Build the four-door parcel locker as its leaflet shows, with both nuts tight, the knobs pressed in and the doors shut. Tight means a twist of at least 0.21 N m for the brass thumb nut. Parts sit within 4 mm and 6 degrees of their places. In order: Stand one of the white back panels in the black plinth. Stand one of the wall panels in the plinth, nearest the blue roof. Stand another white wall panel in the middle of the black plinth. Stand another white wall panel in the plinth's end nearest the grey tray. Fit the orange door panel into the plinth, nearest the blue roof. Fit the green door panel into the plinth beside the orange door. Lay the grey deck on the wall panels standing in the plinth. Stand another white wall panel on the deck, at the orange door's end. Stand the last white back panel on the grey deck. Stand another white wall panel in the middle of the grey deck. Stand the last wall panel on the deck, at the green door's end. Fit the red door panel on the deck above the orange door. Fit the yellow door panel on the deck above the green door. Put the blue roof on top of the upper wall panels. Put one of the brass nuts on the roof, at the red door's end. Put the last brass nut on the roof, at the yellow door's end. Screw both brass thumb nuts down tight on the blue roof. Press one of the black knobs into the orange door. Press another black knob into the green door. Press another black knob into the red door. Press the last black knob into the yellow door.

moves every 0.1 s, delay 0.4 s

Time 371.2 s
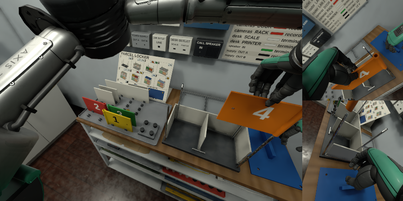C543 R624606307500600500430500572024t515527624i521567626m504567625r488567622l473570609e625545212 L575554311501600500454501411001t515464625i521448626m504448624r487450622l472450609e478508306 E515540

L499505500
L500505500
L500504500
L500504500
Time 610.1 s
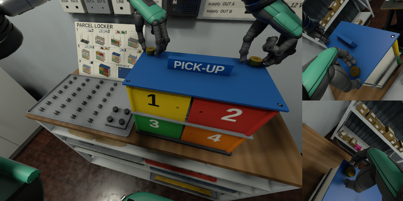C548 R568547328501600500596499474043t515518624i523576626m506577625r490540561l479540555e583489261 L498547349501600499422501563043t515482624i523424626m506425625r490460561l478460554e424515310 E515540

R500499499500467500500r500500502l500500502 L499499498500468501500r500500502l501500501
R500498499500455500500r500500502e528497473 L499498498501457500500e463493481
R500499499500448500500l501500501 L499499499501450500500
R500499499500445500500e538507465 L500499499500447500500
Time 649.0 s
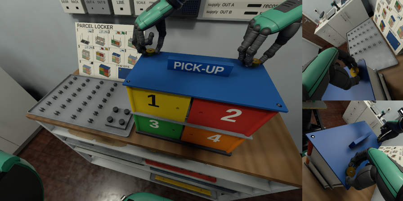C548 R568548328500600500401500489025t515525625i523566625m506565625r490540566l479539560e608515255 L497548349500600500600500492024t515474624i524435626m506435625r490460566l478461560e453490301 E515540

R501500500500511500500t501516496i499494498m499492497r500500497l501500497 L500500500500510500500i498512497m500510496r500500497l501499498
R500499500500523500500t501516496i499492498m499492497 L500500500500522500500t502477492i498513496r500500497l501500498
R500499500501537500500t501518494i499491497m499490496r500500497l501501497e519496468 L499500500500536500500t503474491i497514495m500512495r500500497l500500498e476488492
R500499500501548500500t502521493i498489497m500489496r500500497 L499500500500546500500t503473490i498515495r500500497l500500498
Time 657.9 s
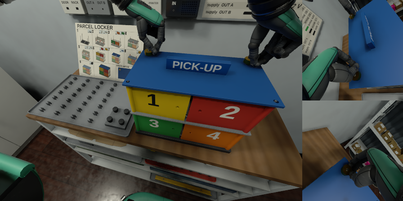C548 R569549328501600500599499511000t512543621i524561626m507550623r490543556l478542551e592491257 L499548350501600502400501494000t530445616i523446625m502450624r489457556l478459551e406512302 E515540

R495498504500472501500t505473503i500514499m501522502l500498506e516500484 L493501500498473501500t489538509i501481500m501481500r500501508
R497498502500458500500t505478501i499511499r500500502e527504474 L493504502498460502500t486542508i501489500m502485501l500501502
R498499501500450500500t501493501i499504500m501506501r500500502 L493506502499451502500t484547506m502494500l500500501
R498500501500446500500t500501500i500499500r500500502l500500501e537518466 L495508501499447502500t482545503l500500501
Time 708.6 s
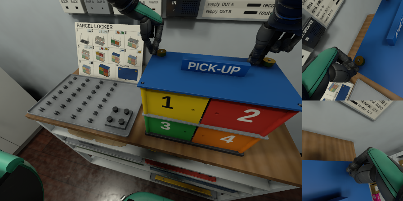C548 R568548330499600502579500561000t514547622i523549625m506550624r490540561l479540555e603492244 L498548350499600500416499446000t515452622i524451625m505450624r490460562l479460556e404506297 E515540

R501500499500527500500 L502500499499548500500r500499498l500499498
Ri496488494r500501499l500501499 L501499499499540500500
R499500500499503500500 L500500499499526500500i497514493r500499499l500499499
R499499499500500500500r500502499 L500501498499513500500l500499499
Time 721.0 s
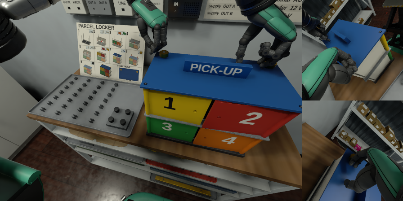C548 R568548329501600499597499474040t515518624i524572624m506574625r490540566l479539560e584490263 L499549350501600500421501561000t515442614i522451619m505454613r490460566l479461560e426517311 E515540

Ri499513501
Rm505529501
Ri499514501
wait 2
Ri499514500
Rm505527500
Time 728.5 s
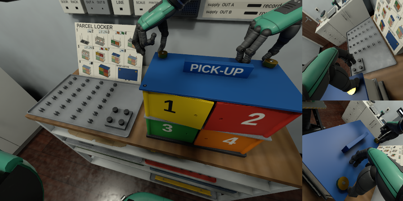C548 R569549329499600499401499490053t504507623i524577626m506576625r490540566l479540559e608515255 L499549351500600500600500494040t513479624i524423625m506424626r490460566l479461560e455492302 E515540

R502501499501501499500i500494500 L499498493t502496500i500505500
R503501499i500494500m500495500 Lt501496500i500505500m500506500
R502501499t506506500i500494500m500495500 Lt499496500i500505500m500506500
Rt506506500i500494500m500495500 Li500505500m500506500
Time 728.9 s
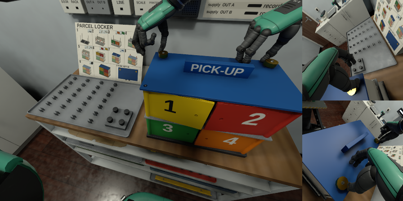C548 R570549329499600500401499489047t508514624i524576626m506576625r490540566l479540559e608515255 L499549351500600500600500494041t513480624i524424625m506424626r490460566l479461560e455492302 E515540

Rt506506500i500493500m500495500 Lt497496500i500505500m500506500
R501501498500509500500t503505500i500493499m500495500 L500500498500508501500t497496500i500505500m500506500
R500502498500520500500t503506500i500493499m500495500 L500500498500520500500t497496500i500505500m500506500
R500502498500535500500t504506500i500493500m500495500e519497470 L500499498500534500500t498496500i500505500m500506500
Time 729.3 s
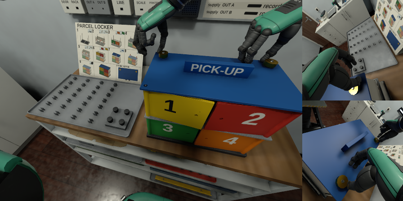C548 R570549330500600501401500490037t509517624i524571626m506569625r490540566l479540559e608515256 L498549350500600500600500494031t518477624i524430625m506432626r490460566l479461560e454491302 E515540

R500501497500547500500t506506500m500495500 L500499498500545500500t498496500i500506500m500506500e468488492
R500501495500554500500t508506501i500495500m500495500 L500499498500551500500t499496500i500506500m500506500
R499502494500555501500t511505501i500494500m500495500 L500499497500553500500t499496500i500506500m500506499e454495492
R498502494500555501500t514502503i500494500m500495500 L499499497500552499500t499496500i500506500
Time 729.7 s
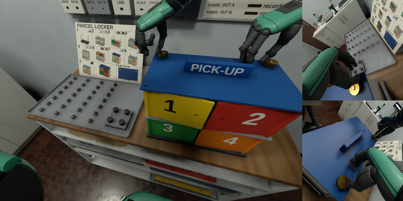C548 R570549330500600500400500502025t509522624i524563625m506563625r490540566l479540559e610515253 L498549350500600500598500482018t517471624i524436626m506440626r490460566l479461560e452490301 E515540

R499502495501554501500t509500502i500495500m500495500 L499499498500551499500t499496500i500506500e451507493
R500502498501545501500t502502501m500495500 L500499500500543499500t500496500m500501500
R500502500501532500500t500505500e497486492 L501500501501530500500t500495500
R500502501500522500500t500505500 L501500502501521500500t500495500
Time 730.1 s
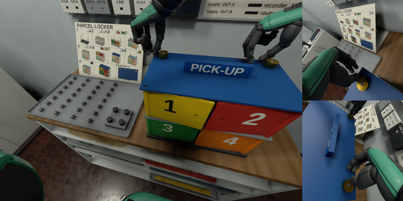C548 R571549331501600500424501565005t506536622i524556625m506557625r490540566l479540559e616512238 L498549350499600499566500425005t516466624i524443626m506447626r490460566l479461560e437487298 E515540

R500502501500519500500t501506500 L500500501500517500500t500499500i499501500
R500502500500518500500t501506500 L499500500500516499500t501491497i498505498m499505498r500500499l500499499
R499502500500518499500t502509497i499496499m500496498r500500499 L500500500500517499500t502481492i497510496m499509495r500500497l501500497
R499502500500524500500t503521491i497490496m499491495r500500497l500500498e490485506 L500501501499523500500t504469484i496516492m498515491l501500497
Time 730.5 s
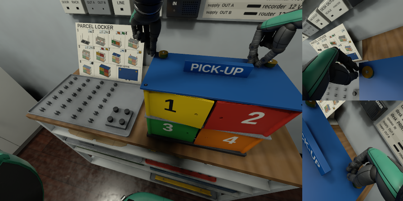C548 R571549330500600500476500597000t514535625i524551626m506551626r490540566l479540559e617507232 L498548350500600500513500401000t515461624i524449626m506449625r490460566l479461560e421490297 E515540

R499502501500538500500t504527487i496487494m499487492 L500501501499536500500t504469483m499514491r500500497l501500497e476518497
R499501501500549500500t505531484i495485493m499485491r500500497l501500497 L499500500499547500500t504471484r500500497l500500497
R499501501500554499500r500500497e472478531 L498499500500552499500i497516492r500500497
R499501501500555499500r500500497l501500498 L499500501500553499500i497517492r500500497l500500498
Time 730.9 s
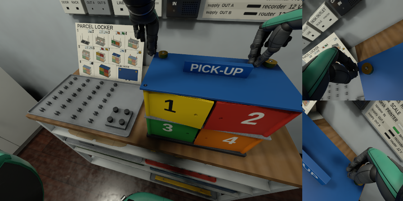C548 R571549330500600500501500600000t514541625i524550625m506550626r490540566l479539559e615504233 L498549350500600500489500401000t515458624i523450625m506451625r490460565l479461559e415494296 E515540

R500501501500556500500i495488493r500500497l500500498 L500500501499553499500r500500497l500499498
R500501500500556500500t504522489i496490495m500489493r500500497l500500498 L501500501499553499500i495515492l500499498e507521515
R501501498499555500500l500500498e460492535 L501500500499553499500r500499498l500499498
R502501497499551500500t504524487i495489494m499488492r500501498l500501498 L501499498499553499500i494514493
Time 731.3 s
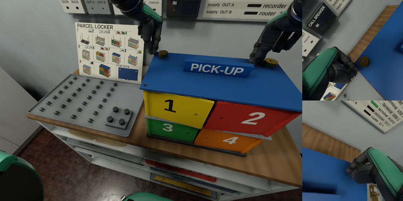C548 R571549330500600500558500581000t514546623i524547625m505548624r490540562l479540556e607494240 L498548349499600499435499424000t515455623i522450625m505452624r491460561l479461555e406503296 E515540

R502501497499542500500t503521488i494491495m499490494 L501500498499553499500t504476486i494511494r499499499l500499499e533511522
R501500500500528500500t503518489i495491495m499494496r499501499l500501499 L502499499499549499500r499499499l500499499
R500500501500514500500t503513492m499496498r499501499l500501499 L502499500499541500500t503484491i495509496m500506497l500499499
Rt503513492i497491496m500497499l500501499 L500500499499528500500r500499499l500499499
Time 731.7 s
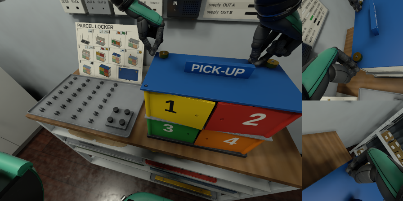C548 R570549330500600501598500517000t516548622i526547624m505547624r491540559l479540554e593489254 L498549350499600500401499488000t516452622i525453624m505453624r491460558l479460553e408512301 E515540

Rr500501499l500501499 L500500499500514500500r500499499
Rr500501499 Lm500505497r500499499
Ri497494497r500501499 L500499499t502499499i497502498m500498501r500499500l500500501
Rr500501499 Lt501501501i497502499m500497502r500500501l500501501
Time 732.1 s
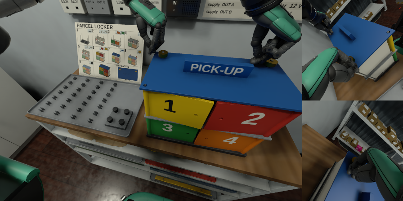C548 R570549330500600501597500474000t514557618i520543622m505538618r490541557l479541552e585491262 L498548350500600500415500552000t516445618i524455623m505459619r490458557l478459551e420515309 E515540

Rt503509495 Lt503490494i496508496m500502499
Li496510495
L499499499r500500499l500499500
Rt503506496i496493497m499497499 L498499498t502497498i497504498m499500500
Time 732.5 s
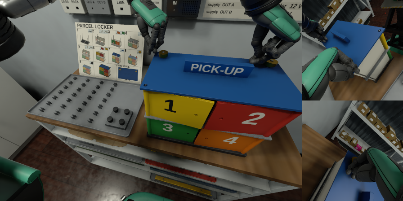C548 R570549330500600501597500474000t515561616i523542622m505538618r490542556l479542551e585491262 L498548350500600500422500562000t515439616i524456623m505462619r490457556l478458551e424516311 E515540

Lt502497498m500500499
Rt503507496i495491496m499496499 Lt501501500i497503498m500498501l501500500
R500500500t500486507i498502500m501510505r500500501 Lt500503502i497505498m501496503r500500501l501501501
Rt500484508i498502500m501511505r500499503l500499502 Lt503494497i496509495m500501500l500501500
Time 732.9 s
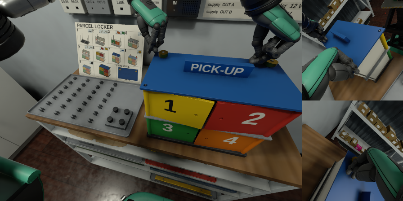C548 R570549330500600500597500474000t515564615i523541622m505537618r490543556l479542551e585491262 L498548349500600500422500562000t515436614i523459622m505462618r490458557l478459552e424516310 E515540

Rt500483508i499503500m501512505r500498505l500498504 Li497510495
Rt503508495i495488494m499496498r500499503l500499503 Lt502499499i497507496m500499500r500499499l500500499
Ri495486494m499495498r500500499l501500500 Li497504498m500499501r500499500
Rt502506496i497492496m500499499l500501498 Lt503498499i497505497m500499501l501500500
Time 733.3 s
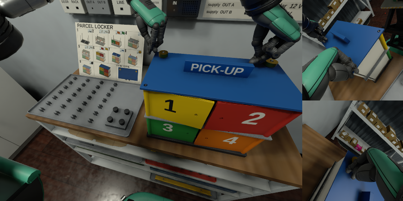C548 R570549330500600501597500474000t516563615i524546624m505537619r490543556l479542551e585491262 L498548349500600500421500562000t514436614i522456623m505463618r490458556l479458552e423516310 E515540

Rt499480509i501507503m502513507 Lt503495497i497505497m500501499
Rt500482509i500506502m501513507r500499503l500499502 Li497507496r500500499l500499500
Rt500487507i499504502m501509505r500500502l500499502 Li499507496
Rt501502499i497495497m500501500 Lt504497498
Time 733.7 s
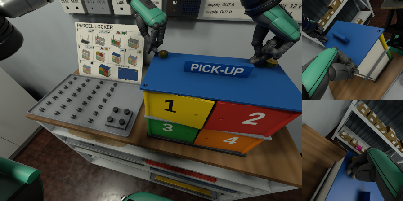C548 R570549330500600500597500474000t516563615i523542623m505537619r490542560l479541554e585491262 L498548349500600500421500562000t516435614i522459621m505462618r490457556l478459551e423516310 E515540

Ri498494497 Li498504498
Rt502503498r500500499l500500499
Rt503508495i497492496m500498499l500501498
Rt503509495i497492496r500501498
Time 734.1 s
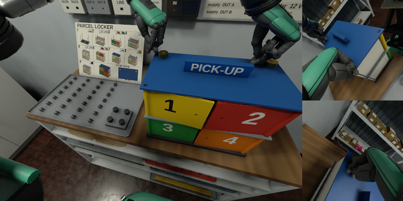C548 R570549330500600501597500474000t515558618i523547624m505540620r490541560l479540555e585491262 L498548349500600500421500562000t516434613i521460621m505463617r490457556l478458551e424516310 E515540

Rt504510494i497490495m500497498r500501498
Rt504510493i498491495m500497498r500501498l500501499 Lt502498499
Rt504509495i498492496l500501499
Rt504510494i498492496r500500499
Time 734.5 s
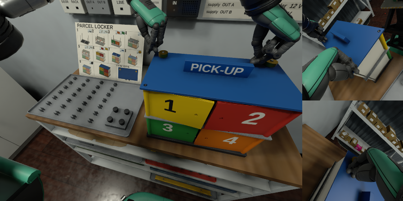C548 R570549330500600500597500474000t515560617i522545624m505540619r490542559l478540554e585491262 L498548349500600500421500562000t516433612i523458622m505463617r490457556l478458551e423516310 E515540

R499499498t504508495i497494497m500499499l500500499 Lt502500500i497505498m500499501
R495496495t502493502i500504500m501510503r500499502l501499502 Lt501514507i499496501m501488505r500502502l501501502
R493494494499496500500t502470508i504523504m501523506r500497504l500499503 L500500500500497501500t500532511i501478503m501476507r500501504l501503504
R495495495499486500500t500456509i504530503m501537508r500498508l501497505e505493490 L500500500500487501500t499546512i501470502m501465507r500502509l501502507e488496495
R499498498500473500500t500456511i503527504r500499506l500498506e514493483 L500499499500474500500i502470504m501467508
